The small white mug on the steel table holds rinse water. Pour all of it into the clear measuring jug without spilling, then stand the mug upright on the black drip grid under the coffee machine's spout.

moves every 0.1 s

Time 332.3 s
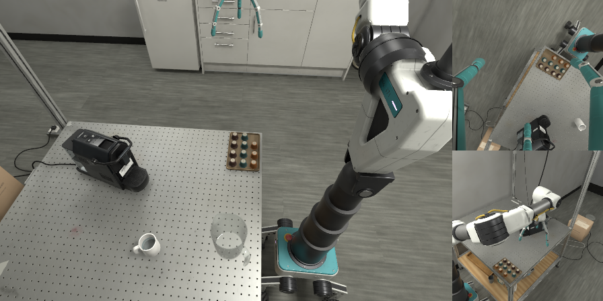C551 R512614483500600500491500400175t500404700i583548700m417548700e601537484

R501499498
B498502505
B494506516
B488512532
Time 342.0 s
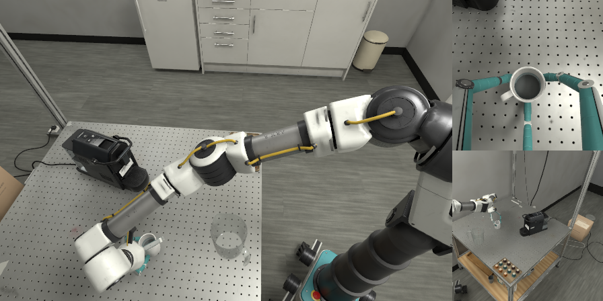C551 R433726321503587548584524451061t500463700i532518700m468518700e496628340

Rt500512497i485491496m515492496
Rt500519495i475486493m524486493
Rt500521494i473484491m527485492
Rt500520495
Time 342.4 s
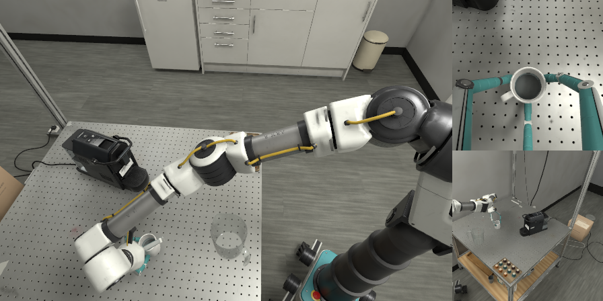C551 R433726321503588548584524451057t500466699i531519699m470518699e496628340

Ri474482492m525484493
hold
R502497501
R502492501
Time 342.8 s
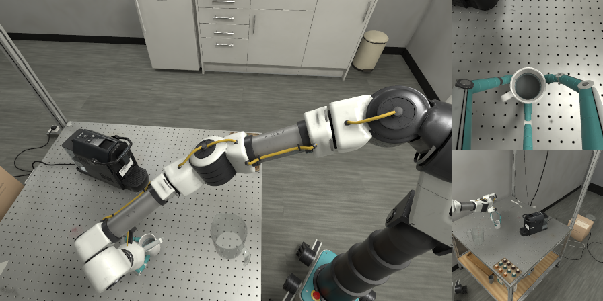C551 R433726321503588548584524451057t500466698i530519699m470518699e496628340

R502485501
R502474500
R502466500
R502464500
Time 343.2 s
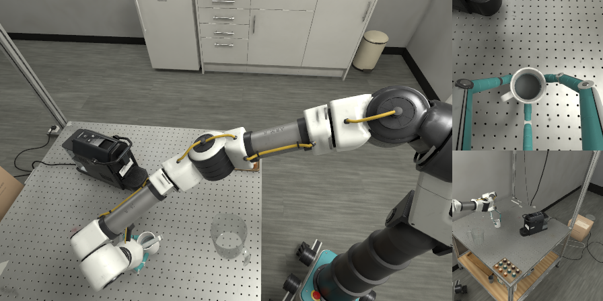C551 R433720321502588548584525451057t500466698i530519699m470518699e495625343

R502468500i475481492m526485493
R502478500
hold
hold
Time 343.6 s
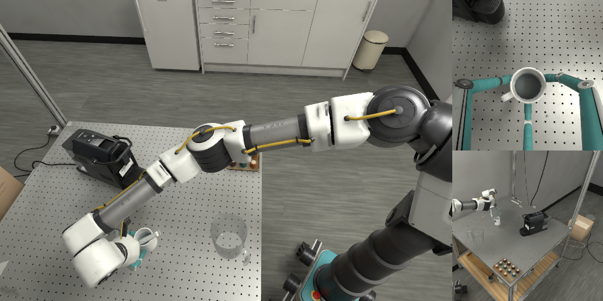C551 R433713321502588548584525451057t500466698i531518699m471518699e494622346

hold
hold
R506489500500498500500
R511479500500495500500
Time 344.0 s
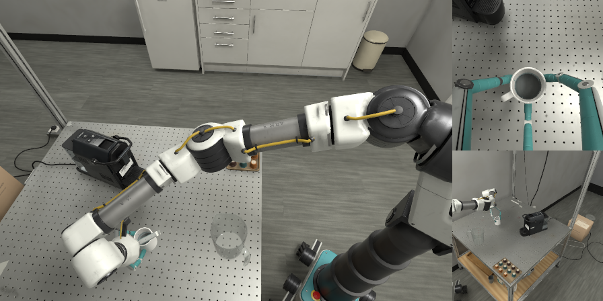C551 R433712321502588548584524452057t500466698i531518699m471518699e494622347

R519467500500492499500
R528459500499489499500
R541454500499487499500
R552454500499485499500
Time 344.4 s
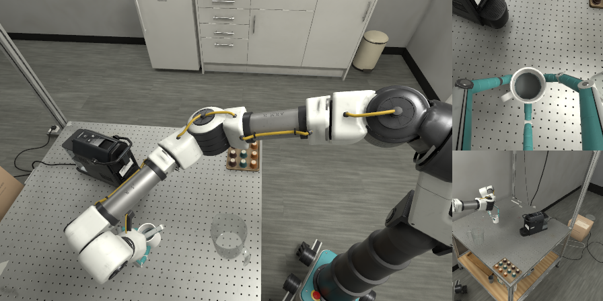C551 R440701321497588548589524461057t500466698i531518699m471518699e494617358

R562457500499484498500
R567461500498483498500
R571467500495483497500
R573472501492484496500t500519496i475481492m524485492
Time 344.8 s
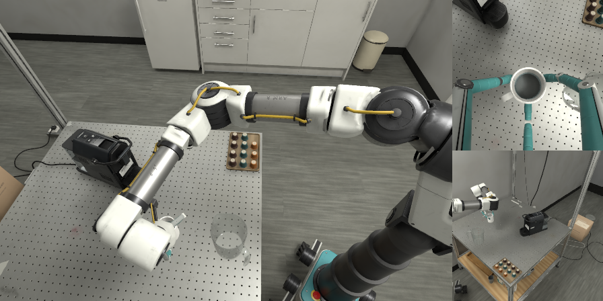C551 R457690321490589545594523476057t500466698i531518699m471518699e496608372

R574478501488485494500
R573482501485485493500
R570487502482485491500
R566490502481486490500
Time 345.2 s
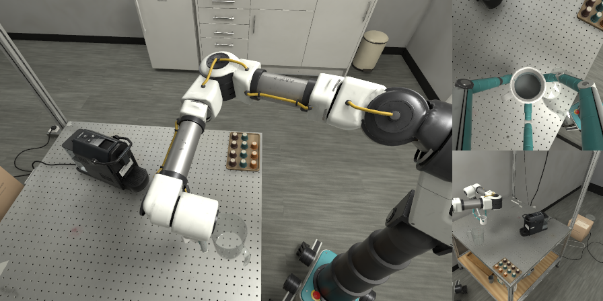C551 R482683321488595528599515492056t500465699i531518699m472518699e502596386

R560493502481487489500
R554495502481488488500
R545497501482490489500
R536499501484491490500
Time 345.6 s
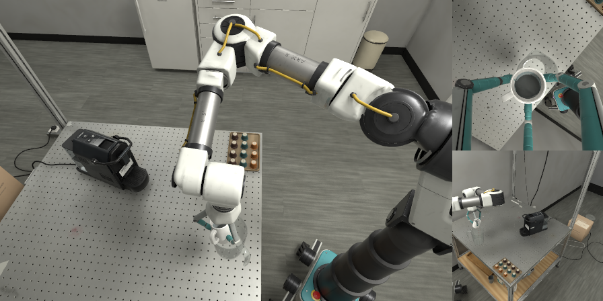C551 R498682321495599510600504504056t500465699i531518699m472518699e510580398

R526500500487493492500
R518500500491495494500
R511499500494497496500i475481492m522484493
R506499500
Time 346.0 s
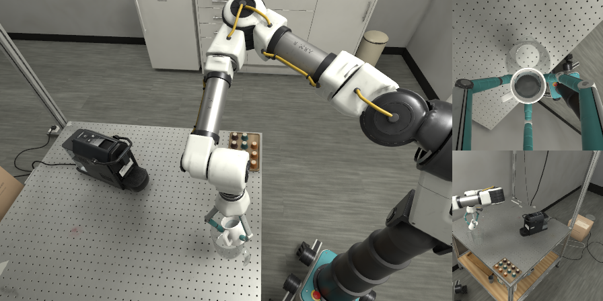C551 R507683320504600496599496512056t500465699i531518699m472517699e515572402

hold
hold
hold
hold
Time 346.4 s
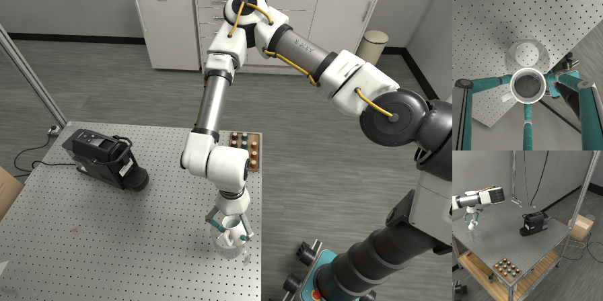C551 R507683320505600495599495512056t500465699i531518699m472517699e516572403

hold
hold
R501499499i476480492
hold
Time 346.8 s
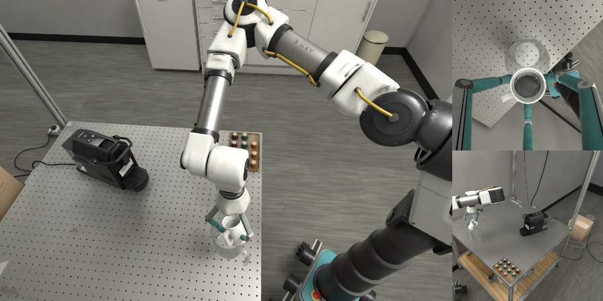C551 R507683320505600495599495512056t500465699i531517699m472517699e516572403

hold
hold
hold
hold
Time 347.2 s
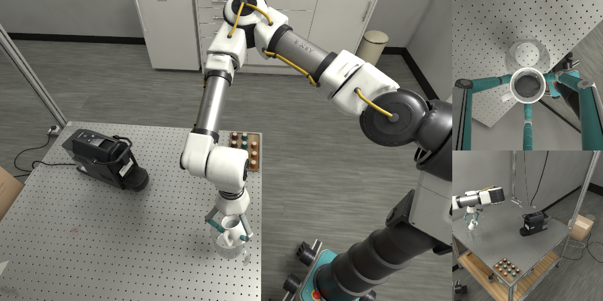C551 R507683320505600495599495512056t500465699i531517699m472517699e516572403

hold
hold
hold
hold
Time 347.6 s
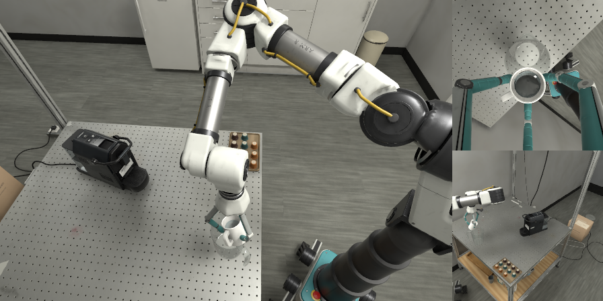C551 R507683320505600495599495512056t500465699i531517699m472517699e516572403

R502501501497500498500m521484493
R501505502494500495500
R499509504489500492500
R497513506486500490500
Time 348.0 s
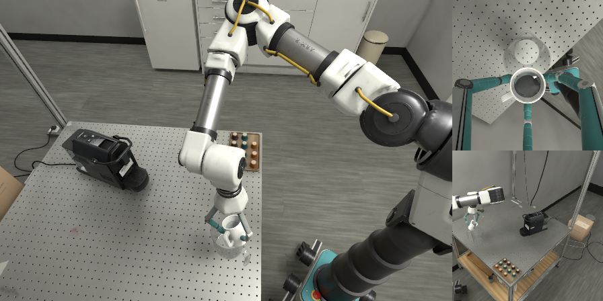C551 R508685320510599490599491513056t500464699i531517699m472516699e517570404

R496513507484500489500
R495511508483501489500
R494507508483501489500
R494505508483501489500
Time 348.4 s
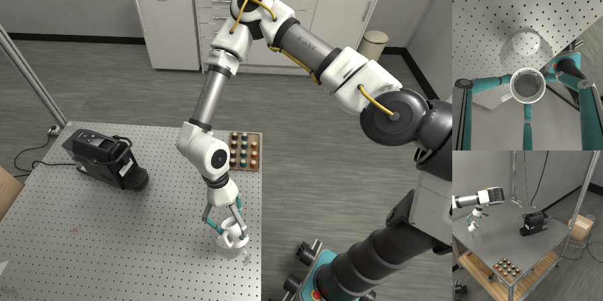C551 R507688321523593473597480515056t500464699i531517699m472516699e521569407

R495503507484500490500
R496503507485500490500t501520496i475481491m520484493
R496503506485500490500
R497504505485500490500
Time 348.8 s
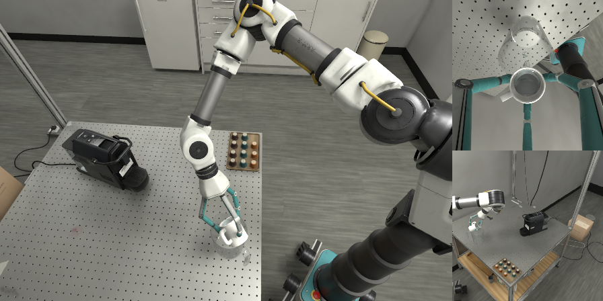C551 R506689322534584458594472519056t500464699i531516699m472515699e523572410

R497504505485500490500
R497504505486500491500
R497503505486501491500t501521496i476482492m520486494
R498502504486501490500
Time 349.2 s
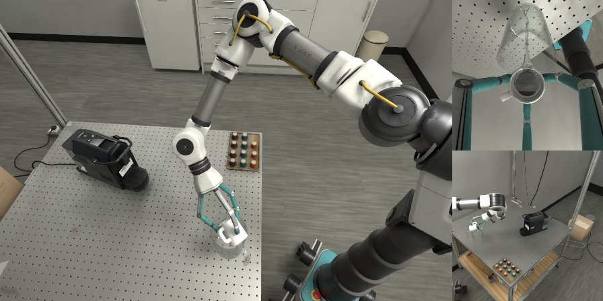C551 R505690323543572445590465524056t500464699i531516699m472515699e523577411

R499502504486501490500
R499502502486500490500
R499502502485500490500
R499502501485500490500
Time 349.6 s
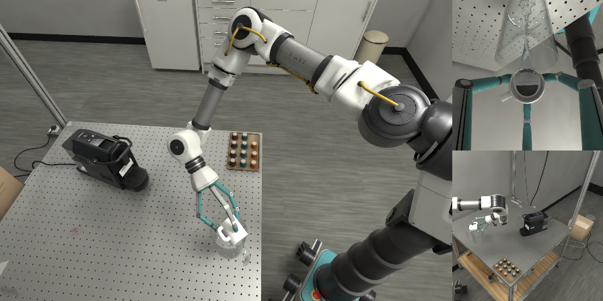C551 R505690324550557435586458530056t500464699i531516699m472515699e519583408

R500502502484500489500
R500502502484500488500
R499502502482500487500
R498501502481500487500t501521495i476481492m519487494
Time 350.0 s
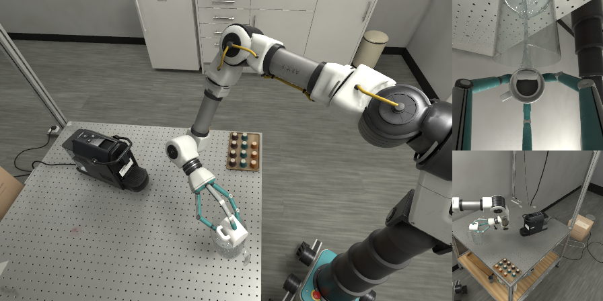C551 R505690324556540427581454537056t500464699i531516699m472515699e513590403

R498501503481500487500
R498500503482500488500
R499500503485501489500
R500500502488501491500
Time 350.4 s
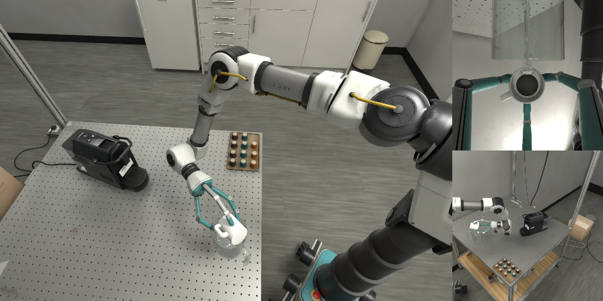C551 R504689325560513421573451547056t500464699i531516699m472515699e506599393

R501499501492500495500
hold
R502498500498500499500
hold
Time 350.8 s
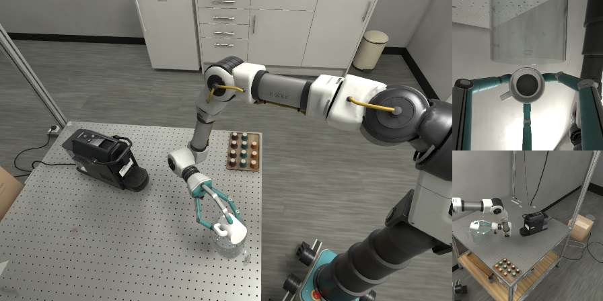C551 R504689325560505420571451551056t500464699i531516699m472515699e504604389

hold
Rt501521496i476480492m518488495
hold
hold
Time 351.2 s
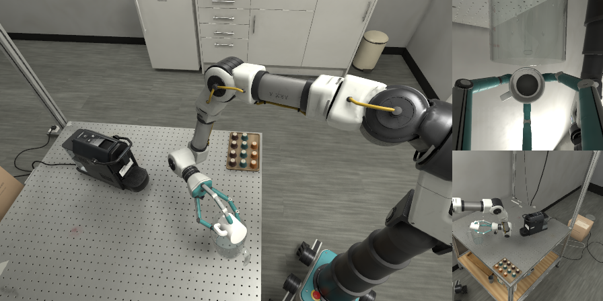C551 R504689325560504420571450551056t500464699i531516699m472515699e504604389

hold
hold
hold
hold
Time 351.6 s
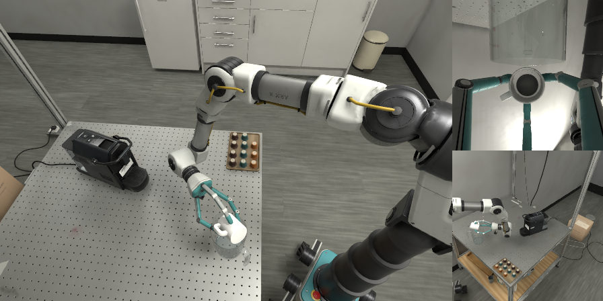C551 R504689325560504420571450551056t500464699i531516699m472515699e504604389

R500494501504499503500
R498490502508499506500
R495484505513498510500
R492481507517497512500
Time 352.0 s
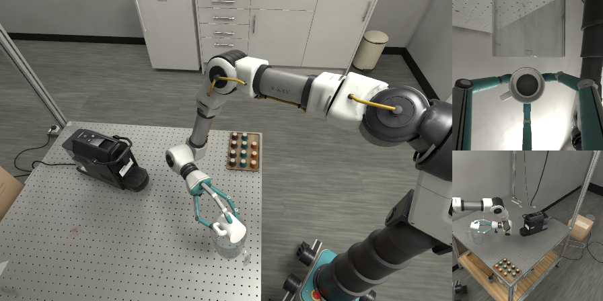C551 R503687325561513422572451548056t500464699i531516699m472515699e507599394

R489480510519497514500
R486481511520497515500t501521495i476480492m517488495
R483483513520497516500e519471519
R481485515520496517500e515476515
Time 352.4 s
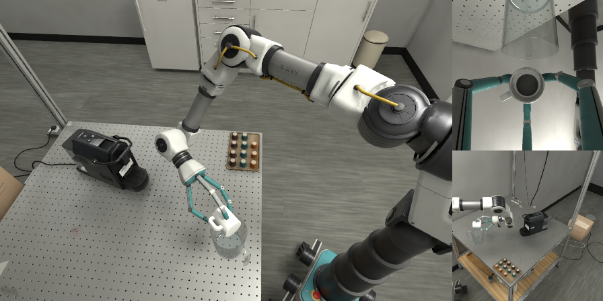C551 R498683329559539429579453540056t500464699i531516699m472515699e514588404

R479487516520495517500e512477510
R477488517519495517500e510482508
R476491519519495516500e507486505
R474493520519495517500
